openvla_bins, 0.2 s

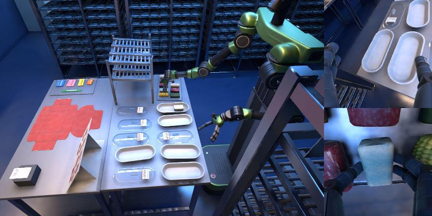R 21 -185 2008, -15 73 67, 3 68 -73, 45, tips 0 -31 145, 12 31 146, -12 31 147. L 289 169 1304, -70 71 -1, -37 -35 86, 126, tips 0 75 145, 12 -74 147, -12 -74 147. Base. Camera 1289, 0 -72 -69

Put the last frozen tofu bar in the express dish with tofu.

128 118 118 128 128 128 61 128 128 128 128 128 128 128 128 128 128 128 128 128 128 128 255 128 128 128 128 128 128 128 128 128 128 128 128
